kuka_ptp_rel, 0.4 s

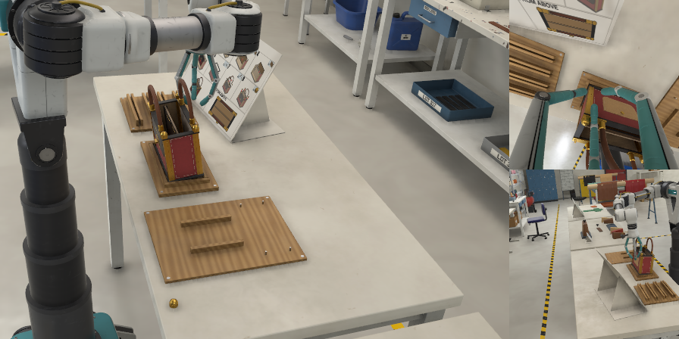R joints 85 -7 -96 67 -90 86 0, 449 214 148, -6 -3 -100, -28 -96 4, 32, tips 0 -23 200, 20 12 200, -19 11 199. Torso joints 481. Base. Camera -138 -1256 909, 41 75 -53, 90 -43 8

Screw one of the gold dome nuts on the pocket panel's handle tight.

PTP_REL {A1 -0.04, A2 -0.10, A3 -0.02, A4 -0.42, A5 0.00, A6 -0.02, A7 -0.31}
GRIP(34.6)
SET_middle({middle_x -1.2, middle_y 0.0, middle_z 0.8})
